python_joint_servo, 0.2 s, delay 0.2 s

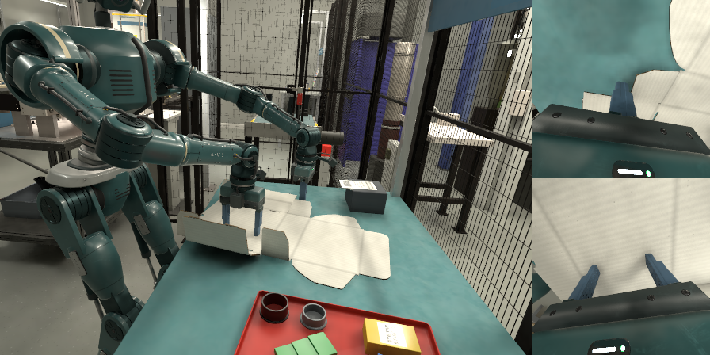R joints 68 15 -94 80 71 -77 -22, 458 -27 15, 0 0 -100, 100 -1 0, 81. L joints 70 29 -88 59 78 -75 32, 569 229 26, 0 1 -100, 1 -100 -1, 0. Torso joints 435. Base. Camera 760 -748 442, -30 89 -34, 94 33 5
right.servo_j([1.188, 0.260, -1.640, 1.392, 1.232, -1.347, -0.381])
right.gripper.move(0.081)
left.servo_j([1.223, 0.504, -1.531, 1.032, 1.369, -1.313, 0.556])
left.gripper.move(0.000)
torso.move(0.435)
base.move(0.000, 0.000, 0.000)

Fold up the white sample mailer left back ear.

right.servo_j([1.170, 0.253, -1.648, 1.368, 1.228, -1.328, -0.392])
right.gripper.move(0.082)
left.servo_j([1.239, 0.472, -1.520, 1.042, 1.361, -1.343, 0.594])
left.gripper.move(0.001)
